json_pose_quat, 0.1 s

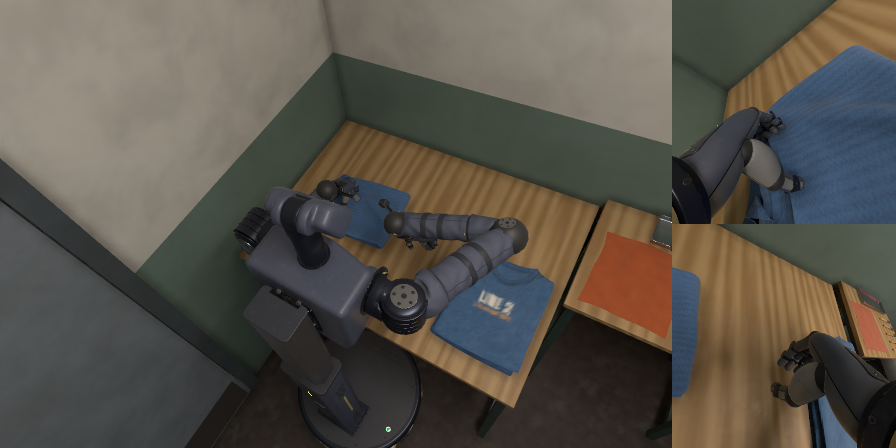R 394 -83 927, -12 7 -99, 86 -50 -14, 26, tips 15 26 124, 21 67 126, 5 68 125, -13 68 121, -28 70 109. L 493 257 835, 0 0 -100, -99 -15 0, 80, tips 15 1 124, 21 -94 125, 4 -94 125, -12 -95 122, -27 -96 107. Base. Camera -276 -457 2243, 38 41 -83, 54 -82 -16
{"right": {"position": [0.394, -0.083, 0.927], "rotation": [0.061, -0.864, -0.499, 0.035], "gripper": 0.026, "thumb": [0.015, 0.026, 0.124], "index": [0.021, 0.067, 0.126], "middle": [0.005, 0.068, 0.125], "ring": [-0.013, 0.068, 0.121], "little": [-0.028, 0.070, 0.109]}, "left": {"position": [0.493, 0.257, 0.835], "rotation": [0.002, -0.759, 0.651, 0.000], "gripper": 0.080, "thumb": [0.015, 0.001, 0.124], "index": [0.021, -0.094, 0.125], "middle": [0.004, -0.094, 0.125], "ring": [-0.012, -0.095, 0.122], "little": [-0.027, -0.096, 0.107]}, "base": [0.000, 0.000, 0.000]}

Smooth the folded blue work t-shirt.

{"right": {"thumb": [0.015, 0.026, 0.125], "index": [0.021, 0.068, 0.125], "little": [-0.027, 0.070, 0.109]}, "left": {"position": [0.493, 0.259, 0.834], "ring": [-0.012, -0.094, 0.122]}}
